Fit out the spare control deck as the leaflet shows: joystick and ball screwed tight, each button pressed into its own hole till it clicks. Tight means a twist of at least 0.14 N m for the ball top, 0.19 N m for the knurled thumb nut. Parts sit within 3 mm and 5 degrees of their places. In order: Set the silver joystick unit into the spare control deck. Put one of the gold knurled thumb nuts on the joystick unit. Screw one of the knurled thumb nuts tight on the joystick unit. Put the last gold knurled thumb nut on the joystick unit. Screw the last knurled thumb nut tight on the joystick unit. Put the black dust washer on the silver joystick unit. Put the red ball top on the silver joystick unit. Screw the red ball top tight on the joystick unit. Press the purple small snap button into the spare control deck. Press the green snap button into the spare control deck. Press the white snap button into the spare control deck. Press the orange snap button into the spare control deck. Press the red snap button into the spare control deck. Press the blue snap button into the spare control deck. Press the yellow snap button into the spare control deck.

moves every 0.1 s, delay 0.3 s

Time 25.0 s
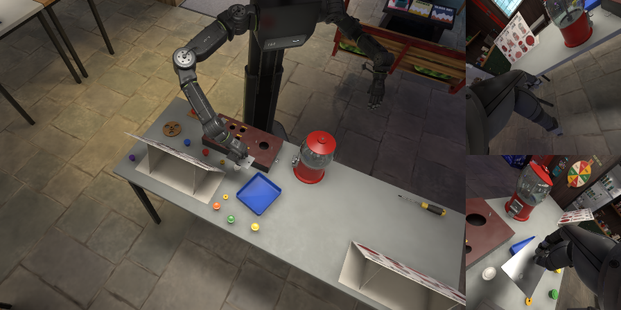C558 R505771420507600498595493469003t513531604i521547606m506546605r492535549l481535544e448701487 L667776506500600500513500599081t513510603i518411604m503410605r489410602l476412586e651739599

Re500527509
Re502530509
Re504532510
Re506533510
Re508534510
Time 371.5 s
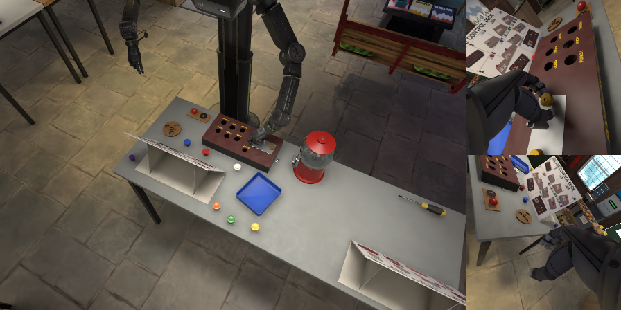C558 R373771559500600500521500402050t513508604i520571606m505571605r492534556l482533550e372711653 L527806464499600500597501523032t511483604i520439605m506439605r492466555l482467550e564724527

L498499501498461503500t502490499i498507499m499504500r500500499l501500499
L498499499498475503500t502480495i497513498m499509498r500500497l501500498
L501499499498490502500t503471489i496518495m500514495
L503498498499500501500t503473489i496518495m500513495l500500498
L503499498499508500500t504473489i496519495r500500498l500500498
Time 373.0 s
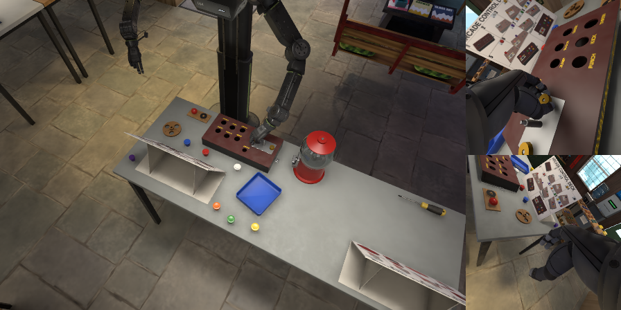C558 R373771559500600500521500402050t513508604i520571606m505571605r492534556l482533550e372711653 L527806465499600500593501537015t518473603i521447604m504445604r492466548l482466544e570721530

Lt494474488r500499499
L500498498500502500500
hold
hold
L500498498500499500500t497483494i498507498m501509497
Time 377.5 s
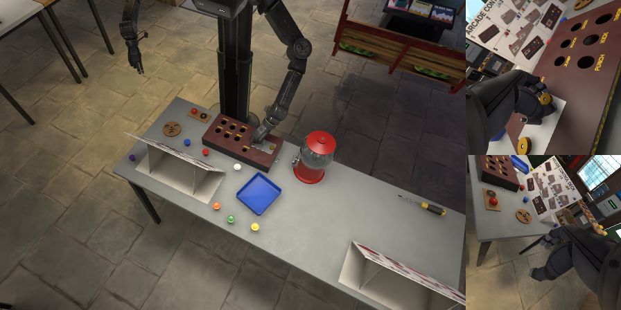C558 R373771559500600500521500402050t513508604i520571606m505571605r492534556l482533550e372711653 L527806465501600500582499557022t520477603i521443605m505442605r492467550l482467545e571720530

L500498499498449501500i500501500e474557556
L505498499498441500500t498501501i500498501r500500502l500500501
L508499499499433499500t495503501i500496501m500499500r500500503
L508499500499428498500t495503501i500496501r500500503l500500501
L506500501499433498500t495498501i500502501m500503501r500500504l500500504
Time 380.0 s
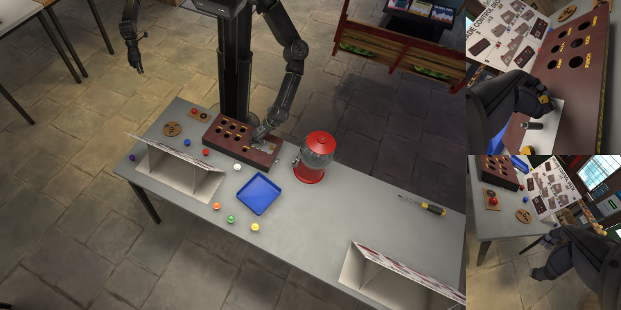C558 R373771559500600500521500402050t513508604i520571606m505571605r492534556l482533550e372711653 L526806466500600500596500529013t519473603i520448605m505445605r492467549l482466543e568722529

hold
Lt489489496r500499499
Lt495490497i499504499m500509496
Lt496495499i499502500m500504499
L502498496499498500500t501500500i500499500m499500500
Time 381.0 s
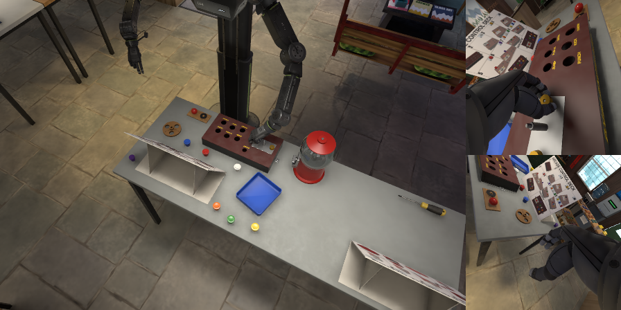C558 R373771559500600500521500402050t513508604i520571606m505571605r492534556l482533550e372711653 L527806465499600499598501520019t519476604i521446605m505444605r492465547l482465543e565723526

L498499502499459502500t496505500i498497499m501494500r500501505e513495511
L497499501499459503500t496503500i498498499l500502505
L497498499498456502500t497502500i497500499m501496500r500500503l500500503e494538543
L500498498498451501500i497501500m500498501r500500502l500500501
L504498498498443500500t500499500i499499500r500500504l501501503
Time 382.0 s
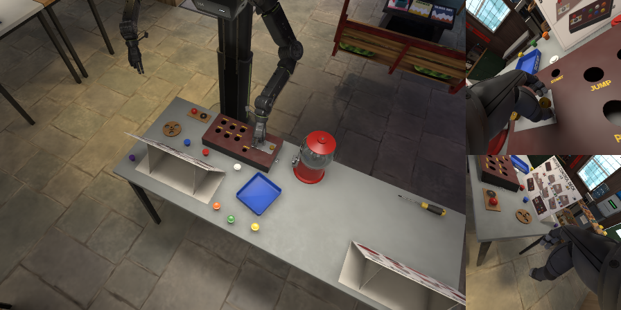C558 R374771559500600500521500402050t513508604i520571606m505571605r492534556l482533550e372711653 L525806464499600499509501600029t513480604i519438605m505438605r492466555l482467550e566735547

L502500501500504499500t502485496i500505499m500505499r500500498
L502500500500526499500t502485496i499505499m500505499r500500498l500500498
L502500500500541500500t503484496i499505499m500505499r500500498
L502500499500547500500t502484495i499505499r500500498l500499498
L501500499500550501500r500499498
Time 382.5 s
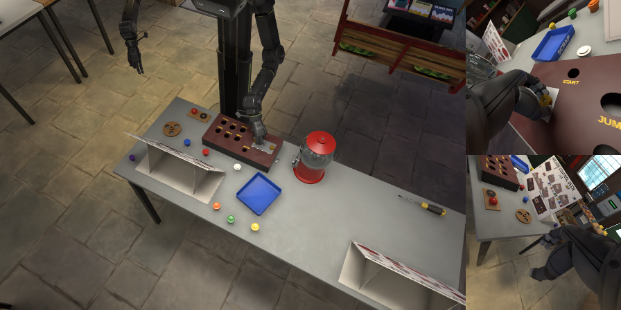C558 R373771559500600500521500402050t513508604i520571606m505571605r492534556l482533550e372711653 L526806465501600498465502594019t512476603i520444604m505444603r492466551l482467546e548746555

L500500499500551501500t500484495
L500500499500551501500i500505499l500499499
L499500500501551501500r500499499
L503500499501547501500
L507499497500542500500e509461458
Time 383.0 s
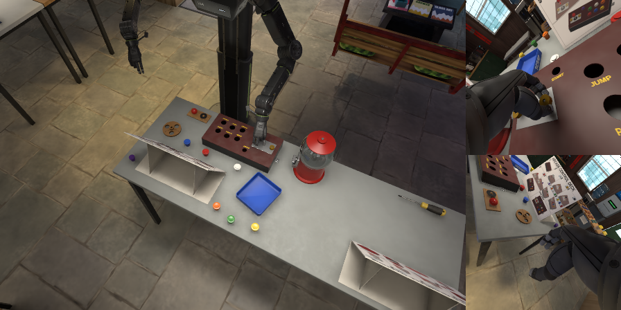C558 R374771559500600500521500402050t513508604i520571606m505571605r492534556l482533550e372711653 L526806465500600498526502597018t512475604i519445604m505445604r492466548l482466544e565736549

L510498495499539500500r499499499e497484476
L507498495499542500500t498487496m500506499
L504498495499547501500t494489496i499502499m499507498
L502498496499550503500t491491496i499504498
L501497496499544503500t490491496
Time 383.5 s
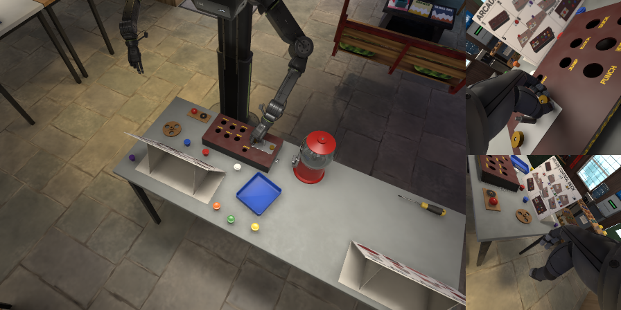C558 R373771559500600500521500402050t513508604i520571606m505571605r492534556l482533550e372711653 L526806466501600500576500565013t518471603i520448604m506443604r492464547l482465543e574719532

L501497496500530503500t489491496i500504499m500507497
hold
L500497496500507501500
Lt489490496
hold
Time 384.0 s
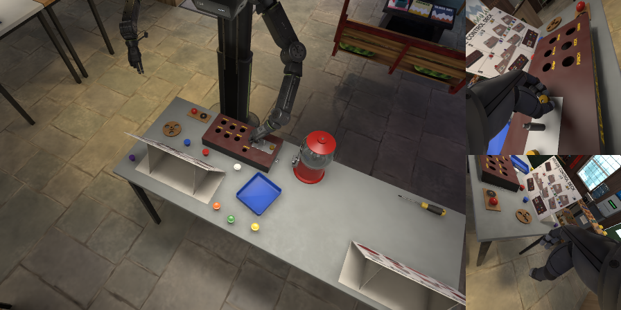C558 R373771559500600500521500402050t513508604i520571606m505571605r492534556l482533550e372711653 L527806466499600500599501516013t518472603i520447604m505443604r491464547l482465543e565723527

L500498495
hold
hold
hold
Lt494494498i500501500m500504499
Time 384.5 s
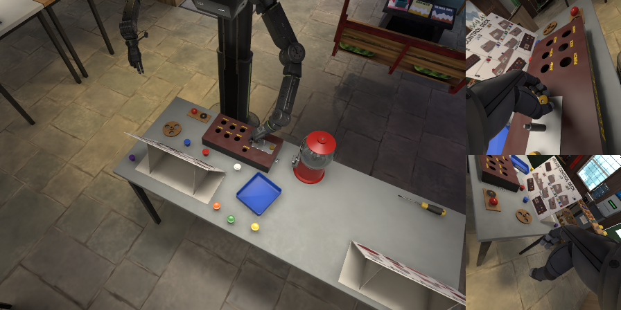C558 R373771559500600500521500402050t513508604i520571606m505571605r492534556l482533550e372711653 L527806466499600500599501512014t516472603i520448604m505443604r491464547l482465543e564723526

Lt499499500i500501500m500501500
Lt500501500i500499500m500499500
Lt499501500i500498500m500498500
Lt498501500i500498500m500497500
Lt497501500i500498500m500497500
Lt497501500i499498500
Lt497501499m500500499
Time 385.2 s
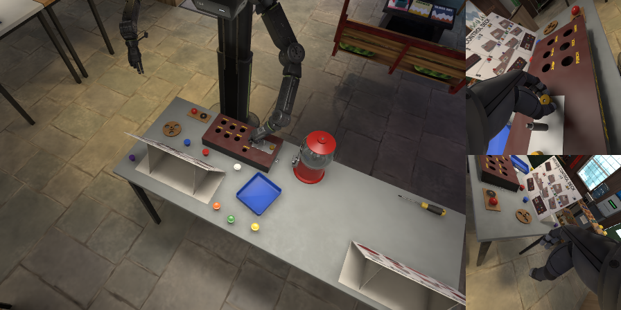C558 R373771559500600500521500402050t513508604i520571606m505571605r492534556l482533550e372711653 L527806465499600500599501513020t519476604i520445604m505442604r491464547l482465543e563723526

L500499501m500501500
hold
L500500501500490500500
L501500501500471500500t500499500
L501500501499455499500e532488518
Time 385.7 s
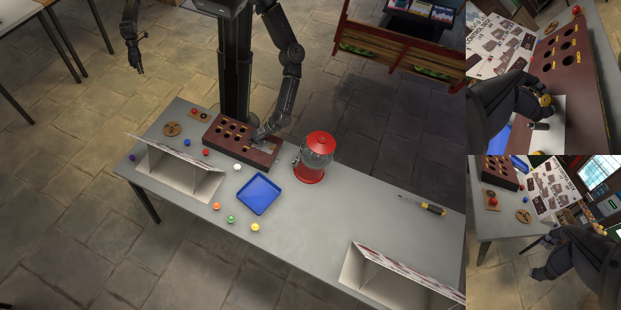C558 R373771559500600500521500402050t513508604i520571606m505571605r492534556l482533550e372711653 L526806464498600500599502513024t516479603i520443604m505440604r491464547l482465543e563723526

L501499502499451500500
L500498502499453501500t501499500i501501500
L498498503499457502500e517490508
L496499503499459503500i500501499
L496498502499458503500i500502499
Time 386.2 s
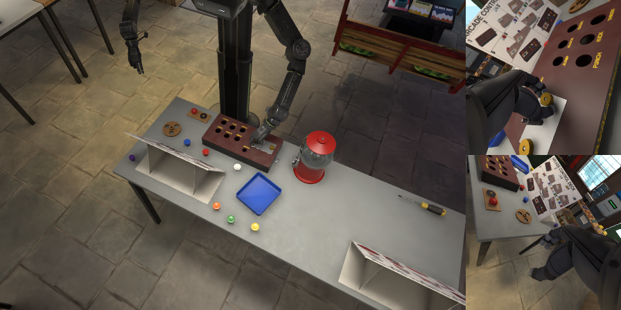C558 R373771559500600500521500402050t513508604i520571606m505571605r492534556l482533550e372711653 L527806464501600500585499552024t515478603i520442604m505441604r491464547l482465543e570721530

L498498500498455502500
L501498499498448500500i499500500m500499500
L505498499498440499500t496504501i499497502m500500501r500501504l500502504
L507499500499448499500i500501502m500503501r500502509l501503507
L507500501499466499500t497503501i500502501l501502506
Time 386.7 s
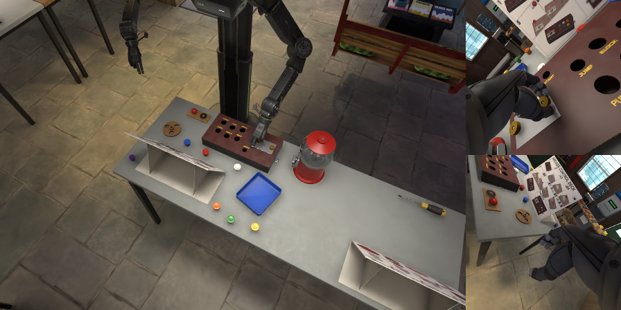C558 R374771559500600500521500402050t513508604i520571606m505571605r492534556l482533550e372711653 L525806465498600500545501589023t516478603i521444604m505441604r491464547l482465543e573724538

L505501501499485498500i500505500m500505500
L503501501499498499500i500506500m500505500
L502500501500510499500i500505500m500505500
L501500501500522500500t500495499i500502499m500502499
L500500501500531500500t501484496i499507497m499506497r500500498l500500499
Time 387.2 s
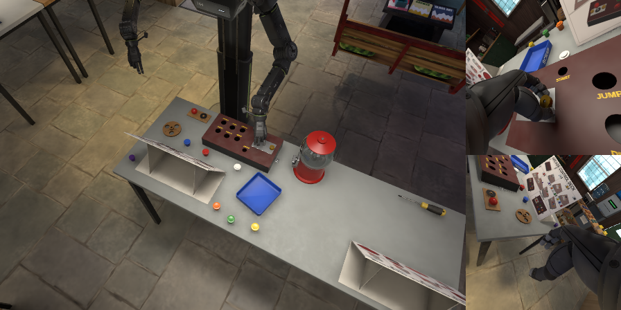C558 R373771559500600500521500402050t513508604i520571606m505571605r492534556l482533550e372711653 L526806465500600498497502600024t513481604i520445606m505444605r491466555l482467550e561739551

L500501501501537500500t502474491i498513495m499512494l500500498
L500501500501539500500t503471488i497516494m499515492r500500497l501500498
L501500500501539501500l501499498
L502500501501538501500t503471488m500516493r500500498l501499498
L505499500500537500500r500500498e508460459
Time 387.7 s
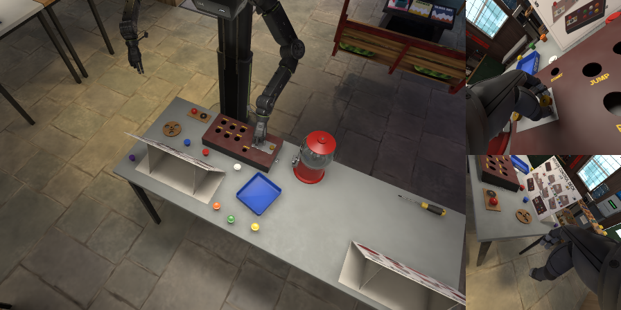C558 R373771559500600500521500402050t513508604i520571606m505571605r492534556l482533550e372711653 L526806465500600498529502596017t512477604i520448605m504446605r491466554l482468548e568733547

L507499499500536500500i499510496r500500498l500500498e500477473
L506498498499536500500
L504498498499538500500t499472488r500500498l500500498
L503498498499539501500
L502499498500533502500t496473488i496513495r500499498l500499499
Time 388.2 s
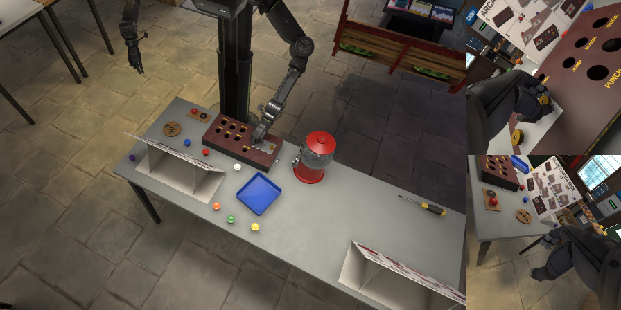C558 R373771559500600500521500402050t513508604i520571606m505571605r492534556l482533550e372711653 L526806465500600499572501570014t517475604i520450604m504447605r491466551l482467545e574718532

hold
Lt495474488
L502499498
Lt494474488r500499499l500499499
hold
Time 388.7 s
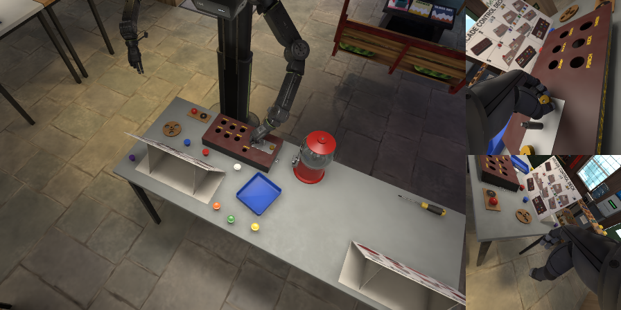C558 R373771559500600500521500402050t513508604i520571606m505571605r492534556l482533550e372711653 L526806465499600500594501535014t518474604i519449605m504447605r492466548l482466543e569721529

Lt495475489m500515493
Lt496487496i500507498m500508497
Lt501500500i500499500m500501500r500501501l500501501
Lt500501500m500499500
Lt500501500i499498500m500498500
Lt499502500i499499500m500498500
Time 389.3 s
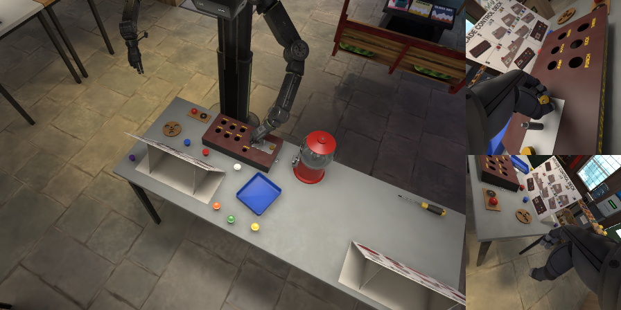C558 R373771559500600500521500402050t513508604i520571606m505571605r492534556l482533550e372711653 L526806465498600500594502533014t517475604i519449605m504446605r492465548l482465542e568722529

Lt499503500i499498500m500497500
Lt496507500i500494500m500494500r500500502l501501503
Lt495506500i500493499r500502503
Lt496503500m501497500r500500504
Li501498500r500500503l500500501
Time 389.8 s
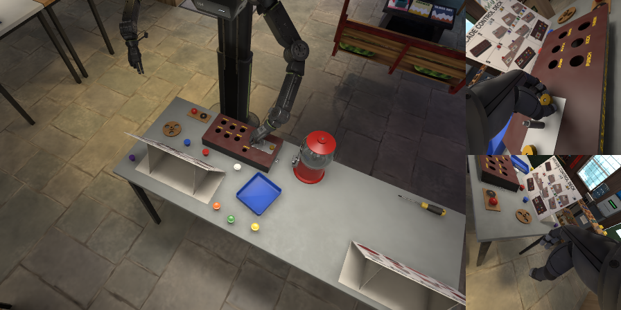C558 R373771559500600500521500402050t513508604i520571606m505571605r492534556l482533550e372711653 L527806465499600500594501533022t518478604i519444606m504443605r492466549l481466543e568721529

L500499501500489500500r500499503l500500501
L501500501500471499500t499500501i500501501r500500502l500500501
L501500501500459499500t499500500i500501500r500500502l500500501
L500500502499457500500t499500500l500500501
L498500503499460502500l500500501e512498512
